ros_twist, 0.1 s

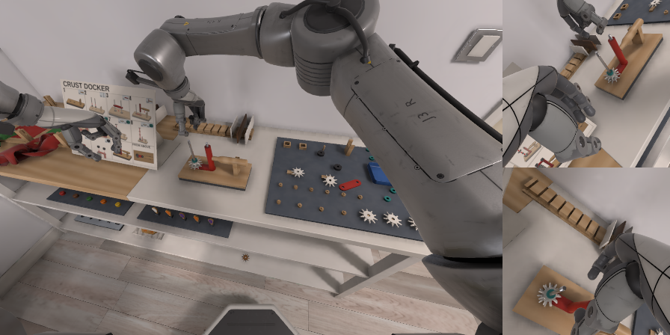R 623 200 194, -22 6 -97, 95 -23 -23, 29, tips 15 20 122, 16 82 123, 7 48 80, -11 43 71. L 511 407 203, 0 0 -100, -78 62 0, 30, tips 15 -28 135, 26 -74 136, 7 -74 135, -11 -44 71. Base. Head 0 46. Camera 136 5 531, 70 0 -72, 0 -100 0

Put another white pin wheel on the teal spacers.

right_twist: {linear: {x: -0.071, y: -0.209, z: -0.013}, angular: {x: -0.04, y: -0.16, z: -0.06}}
right_gripper: {position: 0.029}
right_thumb: {thumb_x: 0.000, thumb_y: 0.000, thumb_z: 0.000}
right_index: {index_x: 0.000, index_y: 0.000, index_z: 0.000}
right_middle: {middle_x: 0.000, middle_y: 0.000, middle_z: 0.000}
right_ring: {ring_x: 0.000, ring_y: 0.000, ring_z: 0.000}
left_twist: {linear: {x: 0.000, y: 0.000, z: 0.000}, angular: {x: 0.00, y: 0.00, z: 0.00}}
left_gripper: {position: 0.030}
left_thumb: {thumb_x: 0.000, thumb_y: 0.000, thumb_z: 0.000}
left_index: {index_x: 0.000, index_y: 0.000, index_z: 0.000}
left_middle: {middle_x: 0.000, middle_y: 0.000, middle_z: 0.000}
left_ring: {ring_x: 0.000, ring_y: 0.000, ring_z: 0.000}
cmd_vel: {linear: {x: 0.000, y: 0.000}, angular: {z: 0.00}}
head: {pan: 0.00, tilt: 0.00}
